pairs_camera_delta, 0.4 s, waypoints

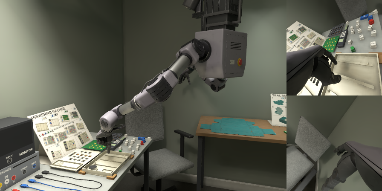R 383 -117 2017, 1 99 14, -66 -10 74, 96, tips 15 -12 123, 26 105 124, 5 106 125, -16 106 122, -40 102 103. L -202 304 1227, 1 99 14, 41 12 -90, 20, tips 15 -22 124, 23 -70 126, 5 -43 74, -11 -40 67, -27 -38 60. Base. Camera 543, -1 -99 -14

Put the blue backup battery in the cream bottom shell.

R: position x=+0 y=+0 z=+0 thumb thumb_x=+0 thumb_y=+0 thumb_z=+0 index index_x=+0 index_y=+0 index_z=+0 middle middle_x=+0 middle_y=+0 middle_z=+0 ring ring_x=+0 ring_y=+0 ring_z=+0 | L: position x=+72 y=-19 z=+133 rotation rx=+0.1 ry=+13.2 rz=+1.9 grip=+1 thumb thumb_x=+0 thumb_y=+1 thumb_z=+0 index index_x=+0 index_y=-1 index_z=+0 middle middle_x=+0 middle_y=-1 middle_z=+0 ring ring_x=+0 ring_y=+0 ring_z=+0 little little_x=+0 little_y=+0 little_z=+0 | base forward=+0 left=+0 turn_left=+0.0
